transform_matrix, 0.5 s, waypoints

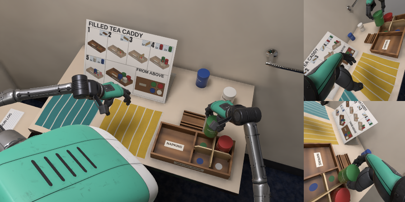R 555 -125 153, 0 0 -100, 60 80 0, 51, tips 15 13 124, 24 80 126, 6 78 125, -10 43 55, -22 42 51. L 410 220 183, 1 0 -100, -93 38 0, 70, tips 15 -4 125, 24 -89 125, 6 -89 126, -10 -41 66, -22 -39 60. Base. Camera -27 -194 1072, 49 29 -82, 51 -86 0
right matrix: -0.799 0.602 0.004 0.555 0.602 0.799 0.000 -0.125 -0.003 0.002 -1.000 0.153; gripper: 0.051; thumb: 0.015 0.013 0.124; index: 0.024 0.080 0.126; middle: 0.006 0.078 0.125; ring: -0.010 0.043 0.055; little: -0.022 0.042 0.051
left matrix: -0.376 -0.926 0.005 0.410 -0.926 0.376 0.001 0.220 -0.003 -0.004 -1.000 0.183; gripper: 0.070; thumb: 0.015 -0.004 0.125; index: 0.024 -0.089 0.125; middle: 0.006 -0.089 0.126; ring: -0.010 -0.041 0.066; little: -0.022 -0.039 0.060
base: 0.000 0.000 0.000

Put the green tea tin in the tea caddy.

right matrix: -0.847 0.531 0.000 0.521 0.531 0.847 0.003 -0.125 0.002 0.002 -1.000 0.144; gripper: 0.037; thumb: 0.016 0.026 0.123; index: 0.023 0.073 0.125; middle: 0.006 0.070 0.124; ring: -0.010 0.044 0.055; little: -0.021 0.041 0.051
left matrix: -0.382 -0.924 0.001 0.410 -0.924 0.382 0.005 0.220 -0.005 0.001 -1.000 0.183; gripper: 0.071; index: 0.024 -0.088 0.125; ring: -0.010 -0.041 0.065; little: -0.021 -0.039 0.060
